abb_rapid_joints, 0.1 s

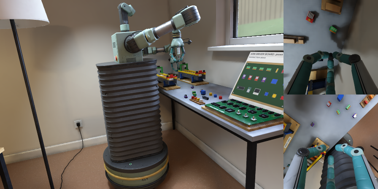R joints 114 41 -98 131 -103 102 44, 359 -159 970, 0 0 -100, -98 -20 0, 29, tips 0 -22 146, 20 11 147, -20 11 146. L joints 70 51 -68 70 -135 92 29, 621 434 808, 26 -1 -96, 74 65 20, 11, tips 0 14 146, 11 -6 145, -12 -7 145. Torso joints 286. Base. Camera -253 -1479 1093, 23 94 -24, 96 -26 -10
T_ROB_R: MoveAbsJ [113.8,41.4,-98.4,130.6,-103.3,101.5,43.7], vmax, fine, tool0;
T_ROB_R: g_MoveTo 29.3;
T_ROB_R: Set_thumb [0.0,-22.4,146.1];
T_ROB_R: Set_index [20.0,11.1,146.5];
T_ROB_R: Set_middle [-19.5,11.4,146.3];
T_ROB_L: MoveAbsJ [70.1,51.3,-67.6,70.0,-134.9,91.7,29.4], vmax, fine, tool0;
T_ROB_L: g_MoveTo 11.4;
T_ROB_L: Set_thumb [0.0,14.1,145.5];
T_ROB_L: Set_index [11.4,-6.4,145.0];
T_ROB_L: Set_middle [-12.0,-7.3,145.0];
Set_torso [285.8];
Set_base [0.0,0.0,0.0];

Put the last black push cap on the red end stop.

T_ROB_R: MoveAbsJ [113.8,41.4,-98.4,130.5,-103.3,101.5,43.6], vmax, fine, tool0;
T_ROB_R: g_MoveTo 29.6;
T_ROB_R: Set_thumb [0.0,-23.0,146.3];
T_ROB_R: Set_index [20.1,11.2,146.5];
T_ROB_R: Set_middle [-19.8,11.7,146.4];
T_ROB_L: MoveAbsJ [72.4,56.1,-69.2,88.2,-135.7,99.2,34.0], vmax, fine, tool0;
T_ROB_L: g_MoveTo 0.0;
T_ROB_L: Set_thumb [0.0,4.6,141.5];
T_ROB_L: Set_index [0.8,-0.9,139.0];
T_ROB_L: Set_middle [-1.5,-0.3,139.1];
Set_base [-0.1,-0.1,0.0];
